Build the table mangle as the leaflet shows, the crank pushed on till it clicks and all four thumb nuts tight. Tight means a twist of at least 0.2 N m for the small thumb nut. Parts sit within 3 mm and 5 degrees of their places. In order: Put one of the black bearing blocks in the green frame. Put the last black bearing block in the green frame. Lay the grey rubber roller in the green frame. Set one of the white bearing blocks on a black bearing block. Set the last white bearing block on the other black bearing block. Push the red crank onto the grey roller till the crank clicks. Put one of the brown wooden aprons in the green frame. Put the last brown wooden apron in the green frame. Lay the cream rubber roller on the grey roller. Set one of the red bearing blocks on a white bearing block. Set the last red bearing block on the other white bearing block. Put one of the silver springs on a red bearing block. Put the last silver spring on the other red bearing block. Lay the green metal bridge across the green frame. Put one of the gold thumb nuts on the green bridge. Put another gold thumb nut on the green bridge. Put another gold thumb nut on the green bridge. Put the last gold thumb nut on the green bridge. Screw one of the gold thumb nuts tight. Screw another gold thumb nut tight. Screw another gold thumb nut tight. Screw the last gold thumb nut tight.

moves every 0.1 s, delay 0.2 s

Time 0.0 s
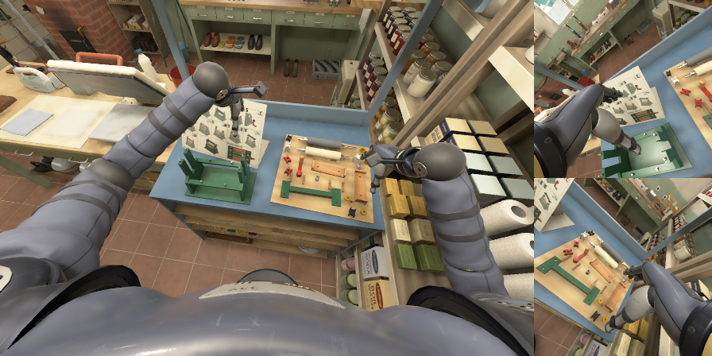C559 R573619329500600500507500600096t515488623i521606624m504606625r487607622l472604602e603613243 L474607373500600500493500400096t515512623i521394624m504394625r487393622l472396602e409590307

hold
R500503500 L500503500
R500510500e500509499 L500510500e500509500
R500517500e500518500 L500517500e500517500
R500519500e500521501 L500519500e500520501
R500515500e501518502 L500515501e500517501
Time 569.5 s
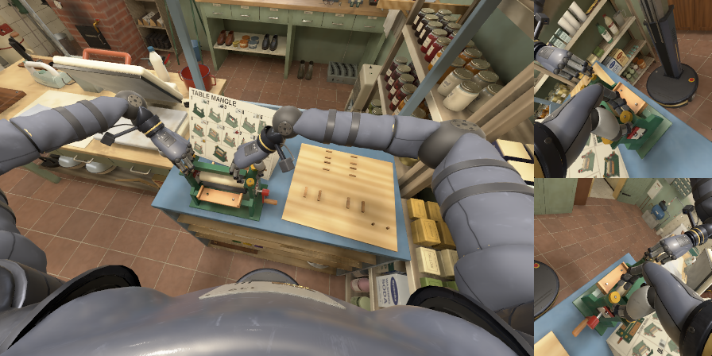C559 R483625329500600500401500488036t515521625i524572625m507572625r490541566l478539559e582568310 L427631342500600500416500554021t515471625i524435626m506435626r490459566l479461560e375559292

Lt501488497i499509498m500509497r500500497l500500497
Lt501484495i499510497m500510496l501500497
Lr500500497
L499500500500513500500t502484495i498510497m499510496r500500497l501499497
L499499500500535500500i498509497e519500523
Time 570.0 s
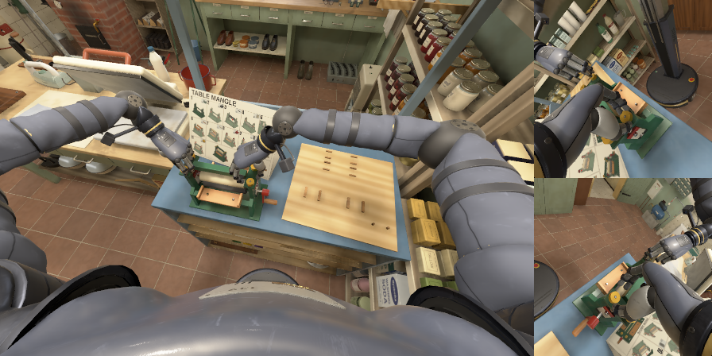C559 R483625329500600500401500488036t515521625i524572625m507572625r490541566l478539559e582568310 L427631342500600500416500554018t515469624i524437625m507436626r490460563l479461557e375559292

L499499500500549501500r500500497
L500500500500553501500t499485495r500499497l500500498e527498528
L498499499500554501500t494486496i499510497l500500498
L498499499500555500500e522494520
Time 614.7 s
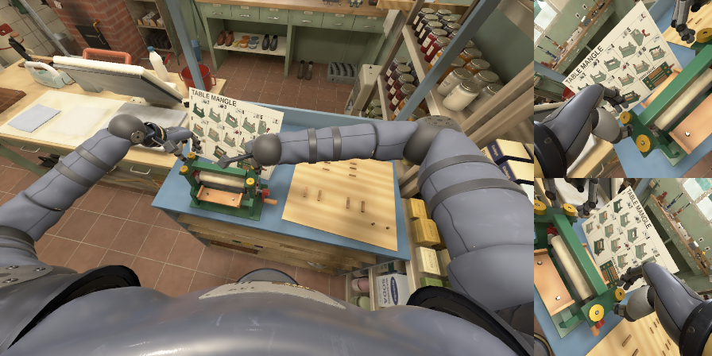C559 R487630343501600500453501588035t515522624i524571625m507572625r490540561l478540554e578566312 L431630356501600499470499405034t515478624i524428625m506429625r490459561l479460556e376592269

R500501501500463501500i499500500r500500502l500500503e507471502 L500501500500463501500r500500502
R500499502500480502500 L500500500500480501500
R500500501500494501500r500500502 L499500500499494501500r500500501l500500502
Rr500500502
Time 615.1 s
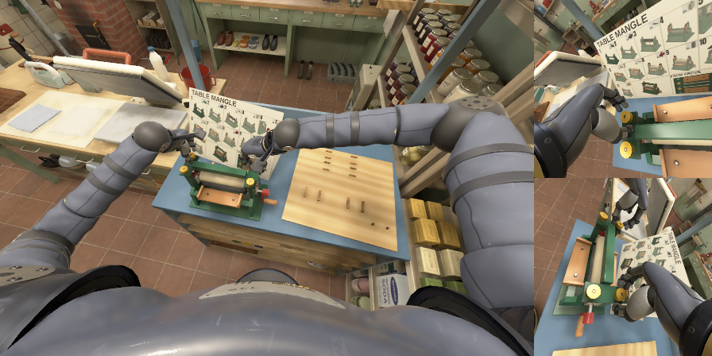C559 R487630343500600500416500554035t515522624i524572625m507572625r490540564l478540558e582557312 L431630356501600500520500402035t515478624i524428625m506428625r490460566l478460558e384601272

hold
hold
Rr500500501 Ll501501500
L501501500
hold
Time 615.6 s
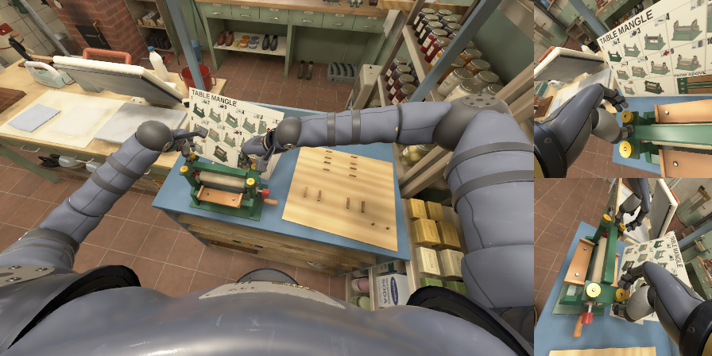C559 R487630343500600500416500554035t515522624i523572625m507572625r490540565l478539559e582557312 L431630356500600499521499402035t515478624i524428625m506428625r490460566l478460559e384601272

L500501500
hold
L500500500
Rt500501500i500498500m500498500 Lt500498500i500502500m500501500
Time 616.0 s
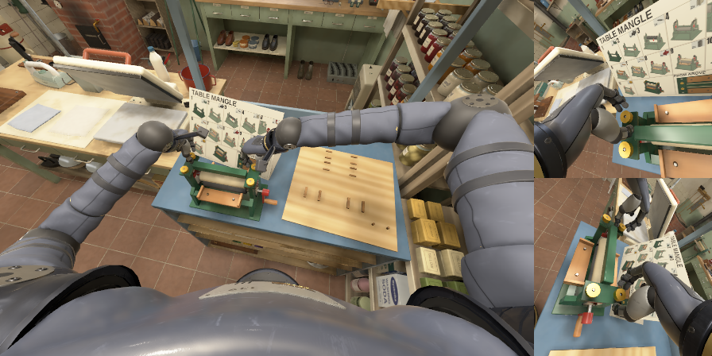C559 R487630343500600500416500554035t515522624i523572625m507572625r490540566l478539559e582557312 L431630356500600499521499402035t515478624i524428625m506428625r490460566l479461559e384602272

Rt500504500i500495500m500495500 Lt500495500i500505500m500504500
Rm500495500
Rt500504500i500495500m500495500 Lt500496500i500505500m500504500
Rt500504500i500495500m500495500 Lt500496500i500505500m500504500
Ri500495500m500495500 Lt500496500i500505500m500504500
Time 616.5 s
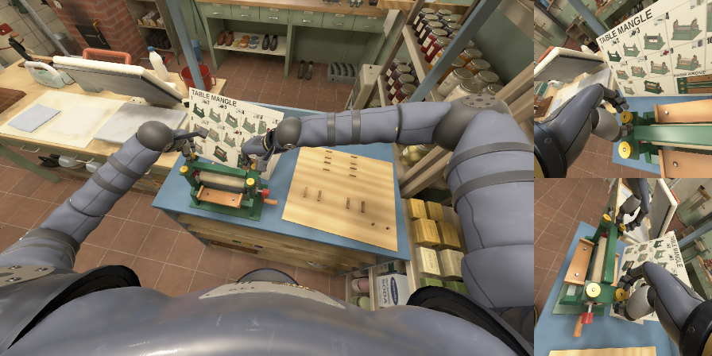C559 R487630343500600500416500554026t515526624i523567625m507567625r490540566l478539559e582557312 L431630356500600499521499402026t515474624i524433625m506432625r490460566l479461559e384602272

Rt500504500i500495500m500499500 Lt500496500i500505500m500504500
Rt500504500i500500499 Lt500501500i499500500m500504500
R501500499500501500500t500499500i500498499m500498499 Lm500505500
R500500499500513500500t500506498i499495498m499494498r500500499e501513498 L500500499500513500500t500494499i499504499m500501500r500500499
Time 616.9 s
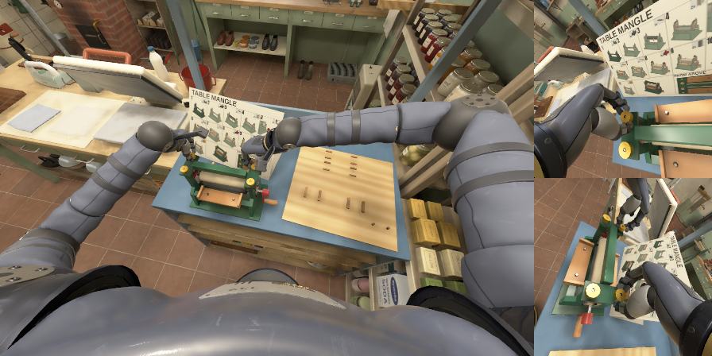C559 R487630343500600500416500554020t515529624i524563626m507565626r490540566l478539559e582557312 L431630356500600499521499402020t515472625i524436626m506436625r490460566l479461559e385602272

R500501499499531500500t501512497i499491498m499491497r500500497l501500498 L500500499500531500500t501488497i499508498m500504498r500500497l500499498
R500500500500541500500t501516495i499490497m499490496 L500500499501541500500t501485496i499509498m500505497l501500497
R500500500501544500500r500500497l501500497e479519503 L500500499501544499500t501485496i499509498m500507497r500500497
R501500500501545500500r500500497 L501499499500545499500t501484495i499510497r500500497l501499497
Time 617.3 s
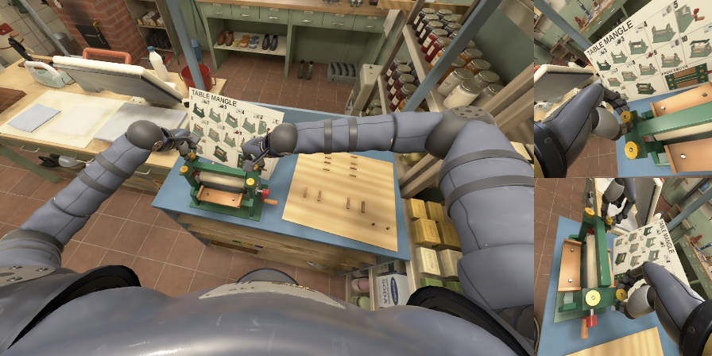C559 R487630343500600499443501582017t515530624i524562625m506564625r490540564l479539558e580565311 L431630356499600499482499402018t516470624i524437626m506437625r490460564l479461558e378595269

R501500500500546499500i498492498l500500498 L500499500500545499500r500500497l501500498
R501500500500546499500r500500497l500500498e460514504 L500500500500545499500m499508497r500500497l500500498
R500499499500546499500t502513496i498493498m500492497l500500498 L500499500500547499500r500500497l500500498
R500500499500548499500t501510497i499494498m500494498r500500497l500501498 L500499500500549500500
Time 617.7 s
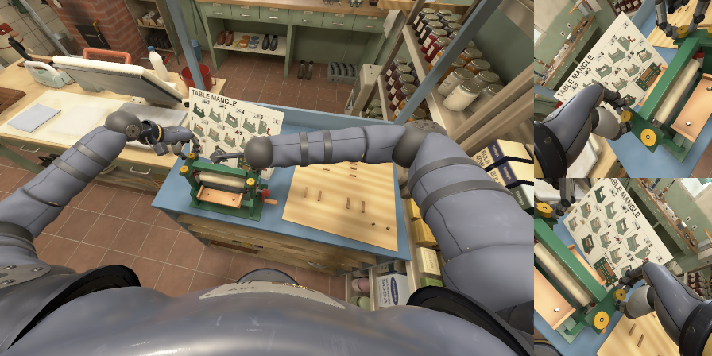C559 R487630343499600500509501600017t515530624i524561625m506563625r491540561l479540555e566572313 L431630356500600500424500435017t516469624i525437626m506437625r490460561l479461555e374587272

R501500499500542499500t501511497m500493498l500501498 L501499500500543499500r500499497l500499498
R501499498500523499500t502513497i499493498r499501498l500501498 L501499500500524499500
Rt502512497r499501498l500501498
Rt502510497i498494498 Lt499485495m501506497r500499499l500499499
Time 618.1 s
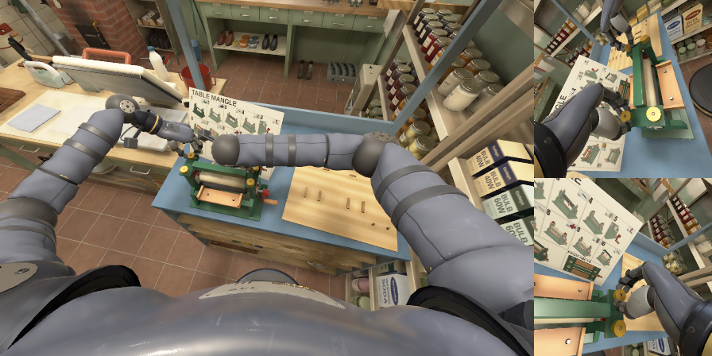C559 R487630343500600500561500579017t515530624i524561625m506563626r490540558l479541552e552578311 L431630356501600500401501487016t517469624i525437626m505438625r490459558l479460552e380588282

R501500499500500500500t501511497i498493498r500501499l500501499
R500500499t500513496i498491497m500492497r500502499e500497501
Rt500515495 Lt499489497i498508498m500504499r499499499l500499499
L500498499t499490497
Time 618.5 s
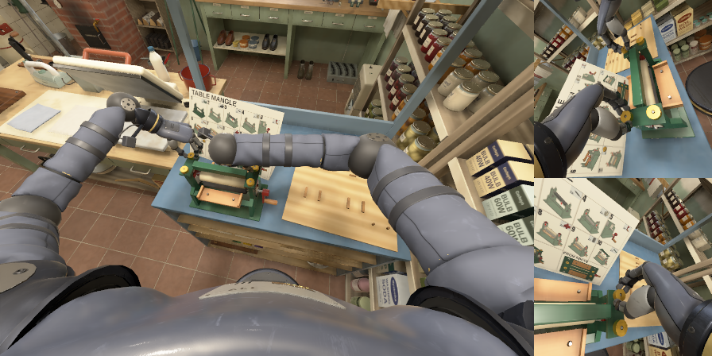C559 R487630343500600500562500579017t516530624i524562625m506563626r490542556l478542551e551578312 L431630356501600500401501487017t516469624i525438626m506438625r490459557l478459551e380588283

Lr500499499
Rm500492496 L500499499r500499499
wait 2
R500499499500495500500t500509497i499494498m500495498 L500498499500495500500t500493499i499505499m500503499
R500498499500487500500t500501500i500499500m500499500 L500497499500488500500t500499500i500501500m500501500
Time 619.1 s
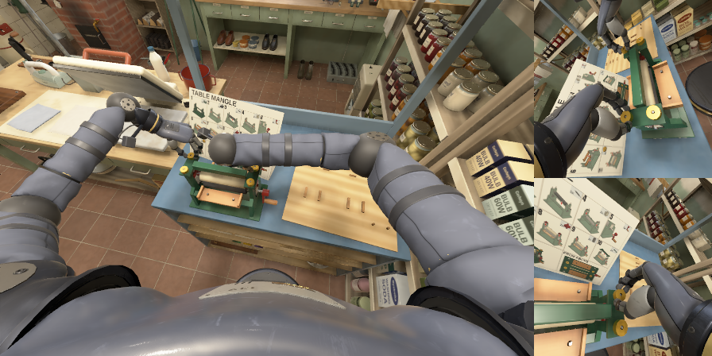C559 R487630343500600500561500579017t516531624i524561625m506563625r490543556l478542551e551578312 L431630356501600500401501487017t515470624i524438626m506437625r490457556l478458551e380588282

R501498499500471501500t500499500i500501500m500501500 L500497499500472501500t500501500i500499500m500499500
R500498499500457501500t500498500i500503500m500502500e538482504 L500498499500456501500t501502500i500497500m500498500
R501499499500451500500t500497500i500504500m500504500 L502498499500451500500t500504499i499497499m500496499e493511471
R501499499500449500500t499494500i500508500m500507500r500499501l500499501 L502499499500450500500t500506500i499493499m500494500r500501502l500501501e511533475
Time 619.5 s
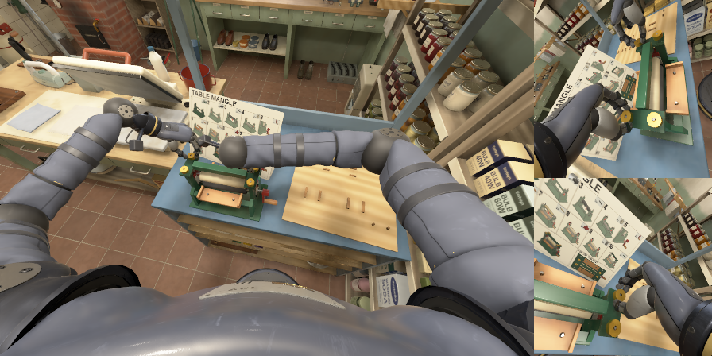C559 R487630343500600500524500597021t516528624i525563626m506565625r490543556l478542551e561573313 L431630356500600499414499448021t515471624i525435626m506436626r490457556l478458551e375587275

R501500500499448501500t499493500i499509500r500497503l500500503 L501501499500448500500t500506500i499492499m500493500e518536482
R501500501499449501500t499496500i499506500r500498506l501498505 L500501500500449500500i500494500r500501505l501502505
R501500501500453501500i499502500r500499504l500499503 L500502501500453501500i500498500m500498500l501501504
R501501500500457501500r500500503l501498505e514472500 L500502500500456501500r500501507l501502506
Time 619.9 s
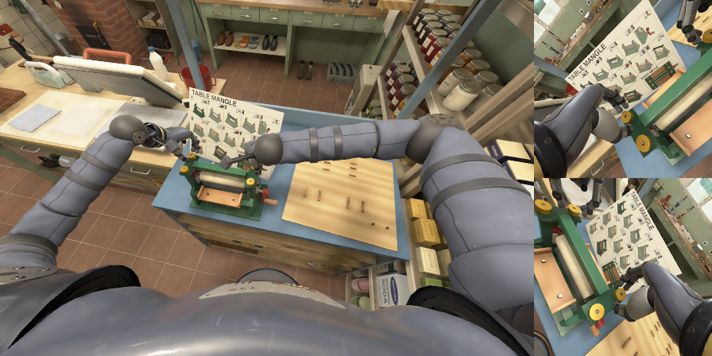C559 R487630343501600499449501586035t515522624i524573626m506571625r490540559l478541554e578565312 L431629356501600500474500403035t515477624i524428625m506428626r490458558l478459552e380600267

R500501501500468501500r500500502 L500502499500467501500i500501500
R499499502500485502500r500500502l501499503 L501501499499485501500r500502503l500501504
Rr500500502l500500502 L500501500r500500502
Rr500500502
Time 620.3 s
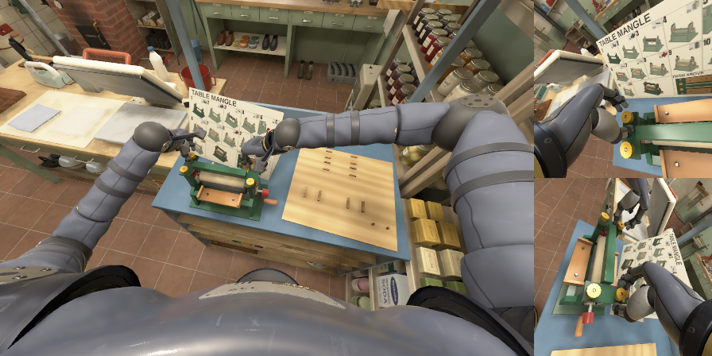C559 R487630342500600500416500554035t515522624i524572626m506572625r490540563l479539558e582557312 L431630356501600500521500402035t515478624i524428625m506428626r490460565l479461558e389607270

Rr500500502 L500501499500500500500
Rr500500502
hold
hold
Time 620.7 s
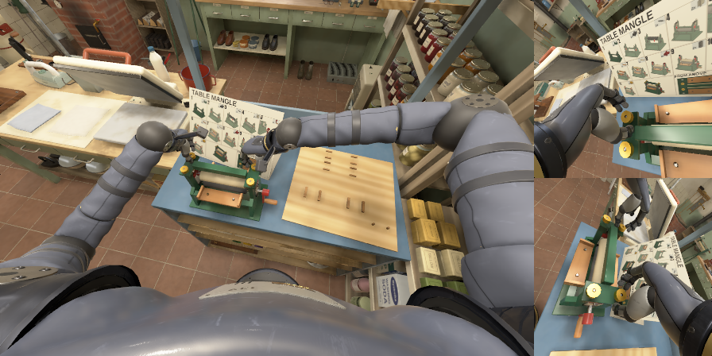C559 R487630343500600500416500554035t515522624i524572626m506572625r490540566l478539560e582557312 L431630356500600500521500402035t515478624i524428625m506428626r490459566l478461560e389607270

hold
hold
L500501501
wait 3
Rt500504501i500494500m500495500 Lt500495500i500505500m500506500
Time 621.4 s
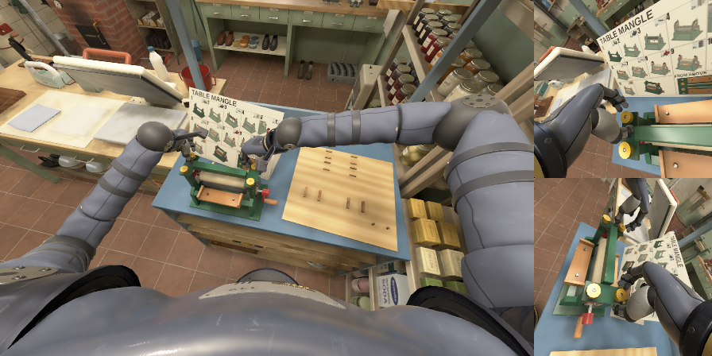C559 R487630343500600500416500554035t515522624i524572626m506572625r490540566l478539560e582557312 L431630356500600500521500402035t515478624i524428625m506428626r490459566l478461560e390607270

L500499499
Rt500504500i500494500m500495500 Li500505500m500506500
Rt500506500i500494500m500495500 Lt500496500i500505500m500506500
Rt500506500i500494500m500495500 Lt500496500i500505500m500506500
Rt500505500i500494500m500497500 Lt500496500i500505500m500506500
